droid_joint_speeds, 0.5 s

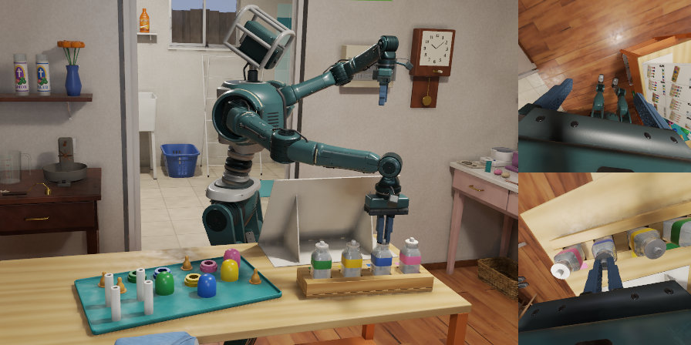R joints 78 47 -78 46 -98 87 62, 572 -467 148, 0 0 -100, -90 -45 0, 11. L joints 115 30 -82 74 -74 115 -131, 494 176 458, 0 0 -100, 0 -100 0, 110. Torso joints 491. Base. Camera 636 -1941 689, -27 93 -25, 96 29 3

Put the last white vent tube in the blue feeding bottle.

[-0.01, 0.00, 0.00, 0.01, 0.00, -0.01, 0.01, 0.76, 0.00, 0.00, 0.00, 0.00, 0.00, 0.00, 0.00, 0.00, 0.000, 0.000, 0.000, 0.000]
